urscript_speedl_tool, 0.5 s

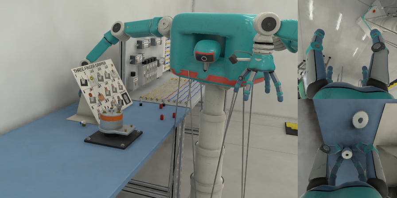R -358 512 1833, 1 100 -1, 42 -1 -91, 35, tips 0 -24 123, 25 0 123, 0 24 123, -24 0 123. L 348 231 950, 0 100 0, -71 0 71, 126, tips 0 73 123, 73 0 123, 0 -73 123, -73 0 123. Base. Camera 536, 1 26 96, 100 -3 0

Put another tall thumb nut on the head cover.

speedl(in_tool([0.000, 0.000, 0.000, 0.00, 0.00, 0.00]), a=5) # right
rq_move(221) # right
set_thumb([0.000, 0.017, 0.000]) # right
set_index([-0.013, 0.000, 0.000]) # right
set_middle([0.000, -0.017, 0.000]) # right
set_ring([0.020, 0.000, 0.000]) # right
speedl(in_tool([0.000, 0.000, 0.000, 0.00, 0.00, 0.00]), a=5) # left
rq_move(0) # left
set_thumb([0.000, 0.000, 0.000]) # left
set_index([0.000, 0.000, 0.000]) # left
set_middle([0.000, 0.000, 0.000]) # left
set_ring([0.000, 0.000, 0.000]) # left
set_base([0.000, 0.000, 0.000])
